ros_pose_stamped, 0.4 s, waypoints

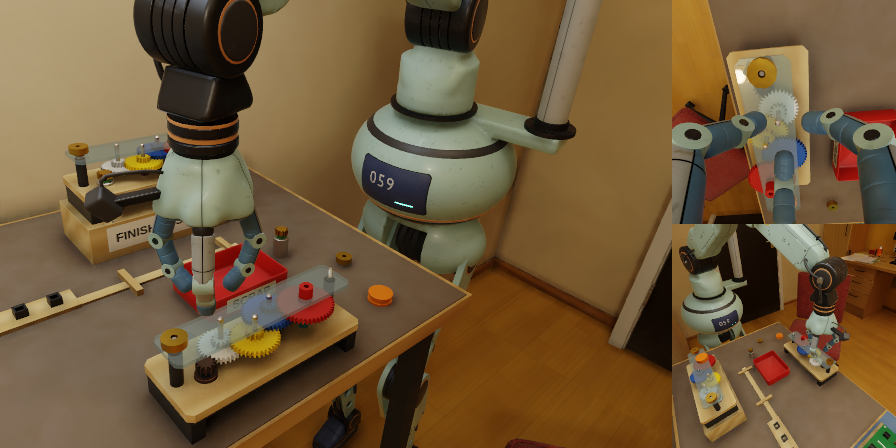R 612 92 133, -1 0 -100, -70 -72 1, 34, tips 0 -25 147, 22 12 146, -22 13 146. Base. Camera 902 434 452, -73 -49 -48, -60 80 10
pose: {position: {x: 0.6120, y: 0.0922, z: 0.1327}, orientation: {x: 0.926, y: -0.376, z: -0.004, w: 0.003}}
gripper: {position: 0.0342}
thumb: {thumb_x: 0.0000, thumb_y: -0.0250, thumb_z: 0.1467}
index: {index_x: 0.0219, index_y: 0.0123, index_z: 0.1464}
middle: {middle_x: -0.0217, middle_y: 0.0127, middle_z: 0.1461}
base: {forward: 0.0000, left: 0.0000, turn_left: 0.000}

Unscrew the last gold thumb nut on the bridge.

pose: {position: {x: 0.6599, y: 0.0980, z: 0.1248}, orientation: {x: 0.820, y: -0.573, z: 0.000, w: 0.003}}
gripper: {position: 0.0343}
thumb: {thumb_x: 0.0000, thumb_y: -0.0249, thumb_z: 0.1467}
index: {index_x: 0.0225, index_y: 0.0124, index_z: 0.1465}
middle: {middle_x: -0.0210, middle_y: 0.0125, middle_z: 0.1460}
base: {forward: 0.0003, left: -0.0005, turn_left: 0.000}
